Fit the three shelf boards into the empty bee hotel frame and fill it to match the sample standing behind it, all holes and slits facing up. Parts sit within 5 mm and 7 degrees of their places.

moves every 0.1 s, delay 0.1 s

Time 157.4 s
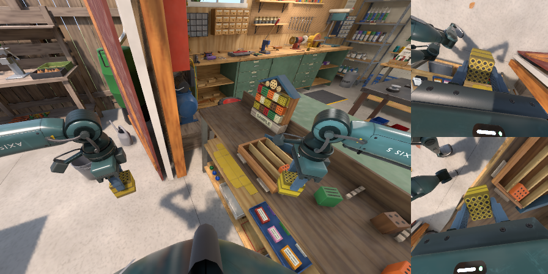C540 R570602315500600500525500597047e628547268 L432602314500600500456500590047e375537268 E500540

B563499423
B559499428
B553499434
B547500442
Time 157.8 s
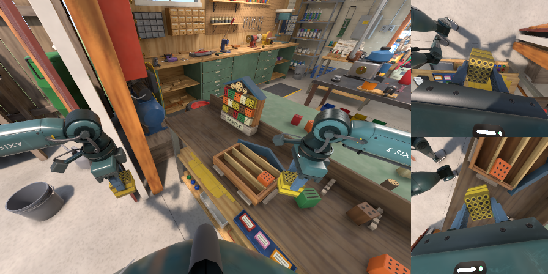C540 R569602315499600500525500597047e628547267 L432602314500600500456500590047e375537268 E500540

B538500453
B530501463
B520501475
B510501487
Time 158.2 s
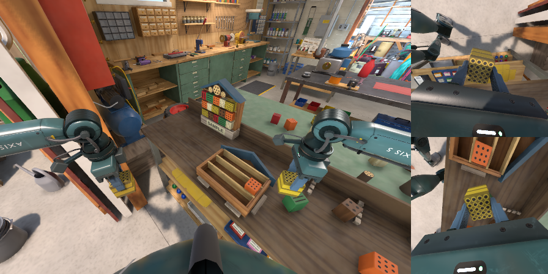C540 R569602315499600500525500597047e628547267 L432602314500600500456500590047e374537268 E500540

hold
hold
hold
hold
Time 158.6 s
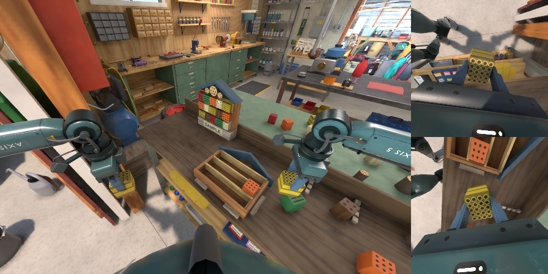C540 R569602315499600500525500597047e628547268 L432602314500600500456500590047e374537268 E500540

R493502512499507500500
R486504522499513501500
R481506529498517501500
R480506530499518501500
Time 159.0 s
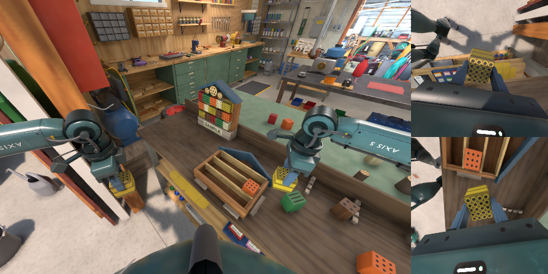C540 R565603323499600498540502592047e623549275 L432602314500600500456500590047e375537268 E500540

R479506531499518501500
R480506530499518501500
R483507526499518501500
R487510521499517501500
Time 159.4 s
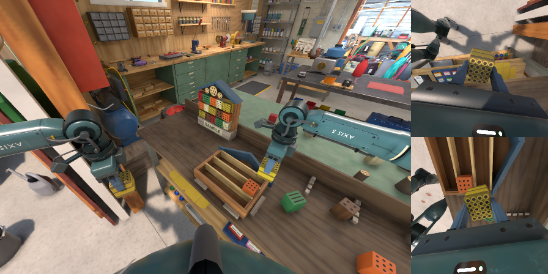C540 R556606335497600496563505578047e614551286 L432602314500600500456500590047e375537268 E500540

R491517515500510501500
R493524511
R496527506500500500500
R499525503
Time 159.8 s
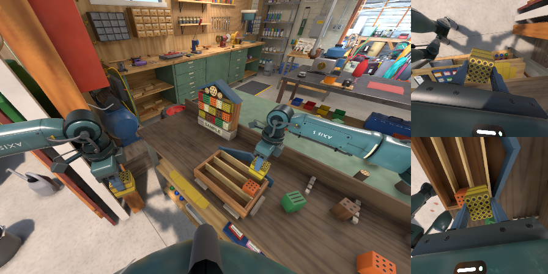C540 R553615340496600496569506572047e609556290 L432602314500600500456500590047e375537268 E500540

R500516500
hold
hold
hold
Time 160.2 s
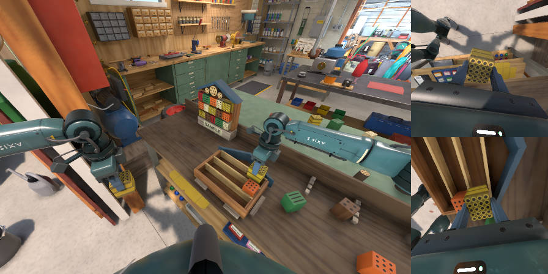C540 R553619340496600496569506572047e609557290 L432602314500600500456500590047e374537268 E500540

hold
R501501499
R503503499499501501500
R503505499
R502505499499501501500
R501505499
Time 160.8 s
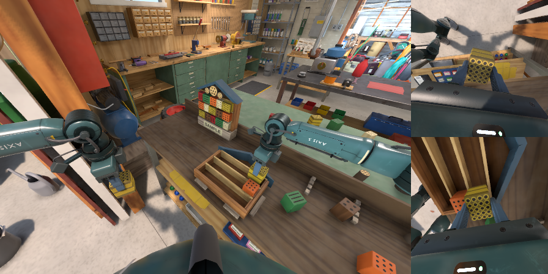C540 R554621340495600495570507571047e609558289 L432602314500600500456500590047e374537268 E500540

R501505500
R502504502
R502503502
R501504500
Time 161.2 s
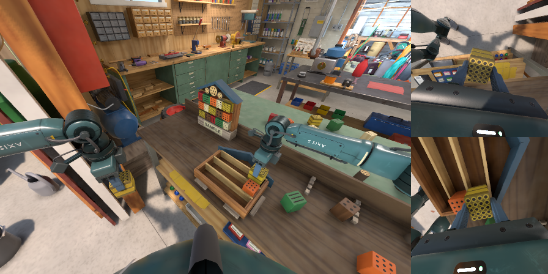C540 R555623340495600495570507571047e609559289 L432602314500600500456500590047e374537268 E500540

R500506499501500499500
R500506499
R500505499501500499500
R501506499
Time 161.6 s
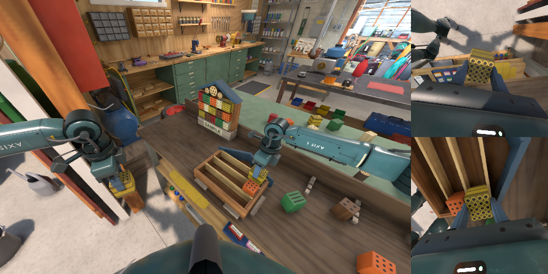C540 R555625340495600496570506571047e609560289 L432602314500600500456500590047e375537268 E500540

R501506499501500499500
R501506499
R500505499
R500506500
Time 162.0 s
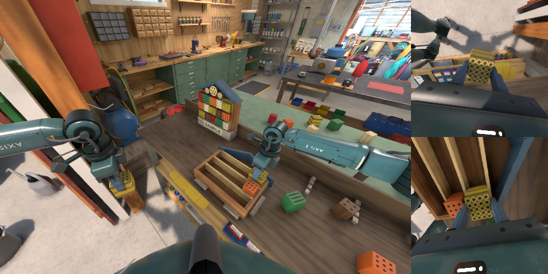C540 R555628339497600497570505571047e609560288 L432602314500600500456500590047e375537268 E500540

R500506500
R500506500501500499500
R499505500502500498500
R499505500
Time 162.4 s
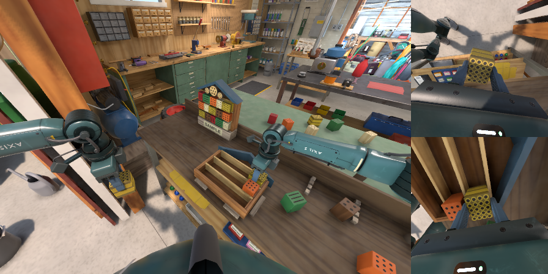C540 R555630339497600498570504571047e609561288 L432602314500600500456500590047e375537268 E500540

R499506499501500499500
R500506499501500499500
R500505499501500499500
R500503500
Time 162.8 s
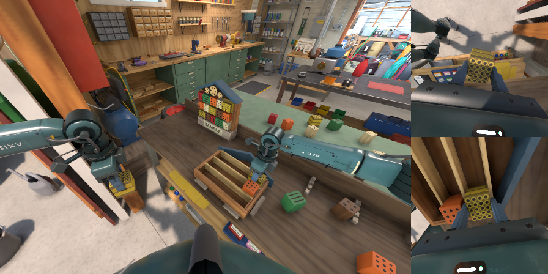C540 R555632339499600499570501571047e609562288 L432602314500600500456500590047e374537268 E500540

hold
hold
R500500500500500500500
hold
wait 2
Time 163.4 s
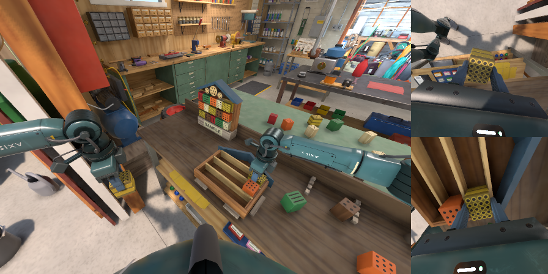C540 R555632339500600500570500571047e608562289 L432602314500600500456500590047e374537268 E500540

R500501500500500500515 L513500506500507500500
R500502500500500500505 L527501513501513500500
L535502517501517500500
R500502500 L538503518501519500500
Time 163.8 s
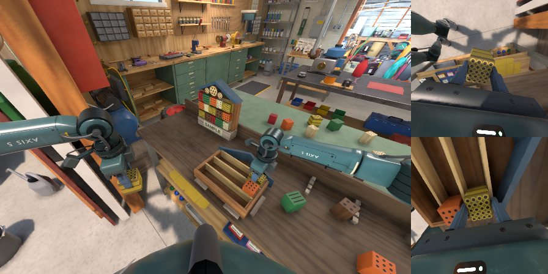C540 R555633339500600500570500571052e608562288 L441602319500600501470499595047e380537277 E500540

L539503519501520499500
R500499500 L538502519501519499500
R500492500 L538502519501519500500e531498530
R501484500 L539502519501520500500e532499528
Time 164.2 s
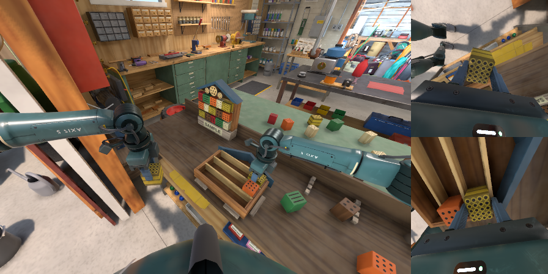C540 R555632339500600500570500571052e608562288 L457604327500600501498499600047e392537291 E500540

R501474500 L539502519502520500500e534500526
R503469498500500500503 L538503519502519499500e534503523
R515469493 L538502519501519499500e535502521
R530478486 L538502518501519499500e536502519
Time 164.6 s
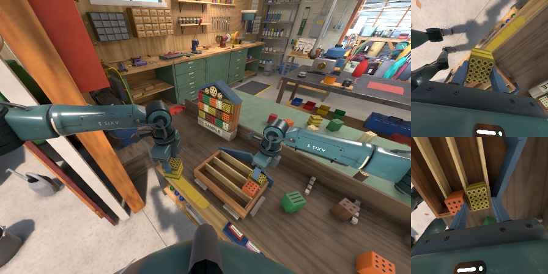C540 R557621338500600500570500571055e612557287 L473605335501600502526497596047e407538301 E500540

R542488481500500500495 L539501518501519500500
R548496478 L539501519502519500500
R551500477 L538502519501519499500
R552501477 L536503518501519499500
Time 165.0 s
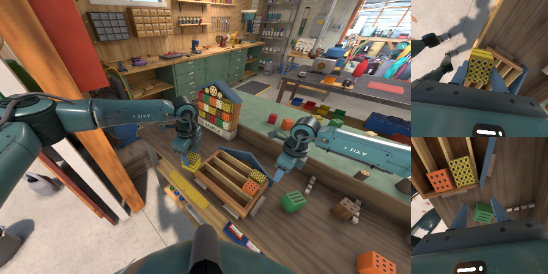C540 R576617329500600501570500571050e625553272 L489605344503600503552496585047e422539308 E500540

R551501477499499500500 L530504515501518500500
R551500476 L523506511502516500500
R551500476 L517514508501510500500
R551500476 L513523507
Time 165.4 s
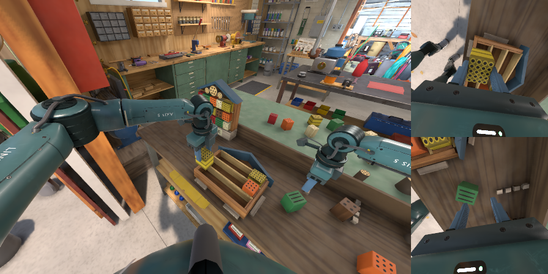C540 R598617319500600500570500572050e633548254 L499609349503600503569495572047e434542310 E500540

R551500477 L508528504
R551500477500500500500 L503526501
R551500477 L500515500501500499500
R552500477 L499505500
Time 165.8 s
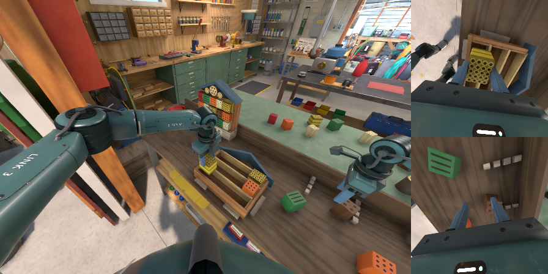C540 R620617310499600500570500572050e636542239 L501619350503600504570495571047e437547310 E500540

R552500477
R551500477 L500500500
R551501477500499500500
R551500477
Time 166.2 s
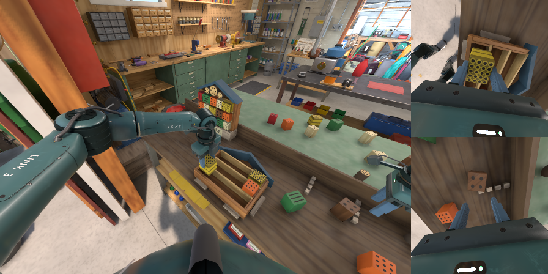C540 R642617300499600500569500572050e636537230 L501619350504600504570495571047e437547310 E500540

R550500477e500498488 L500500500
R551500476
R550500478
R546503479
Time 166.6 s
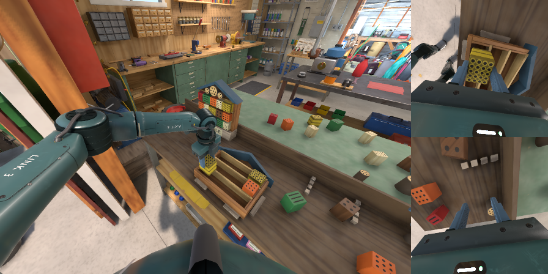C540 R663617291499600500569500572050e635536226 L501619350504600504570494571047e437547310 E500540

R533510486
R518517492
R507514496
hold
